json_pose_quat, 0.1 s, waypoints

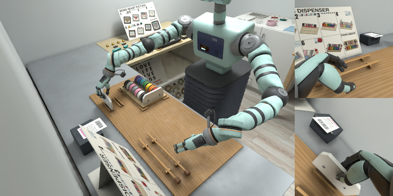R 757 -153 93, 0 0 -100, 100 0 0, 5, tips 13 30 104, 20 48 105, 5 48 105. L 660 328 82, 0 -64 -77, -100 0 0, 40, tips 12 -13 104, 20 -65 105, 5 -65 105. Base. Camera 1026 655 704, -44 -65 -62, -80 59 -6
{"right": {"position": [0.757, -0.153, 0.093], "rotation": [0.000, 0.706, 0.708, -0.003], "gripper": 0.005, "thumb": [0.013, 0.030, 0.104], "index": [0.020, 0.048, 0.105], "middle": [0.005, 0.048, 0.105]}, "left": {"position": [0.660, 0.328, 0.082], "rotation": [0.241, 0.665, -0.664, 0.243], "gripper": 0.040, "thumb": [0.012, -0.013, 0.104], "index": [0.020, -0.065, 0.105], "middle": [0.005, -0.065, 0.105]}, "base": [0.000, 0.000, 0.000]}

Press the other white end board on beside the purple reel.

{"right": {"position": [0.751, -0.157, 0.121], "rotation": [0.003, 0.671, 0.741, 0.006], "gripper": 0.000, "thumb": [0.014, 0.044, 0.099], "index": [0.019, 0.042, 0.103], "middle": [0.004, 0.040, 0.102]}, "left": {"rotation": [0.240, 0.666, -0.663, 0.244], "gripper": 0.039, "thumb": [0.013, -0.013, 0.105], "middle": [0.005, -0.064, 0.105]}, "base": [0.000, -0.001, -0.001]}
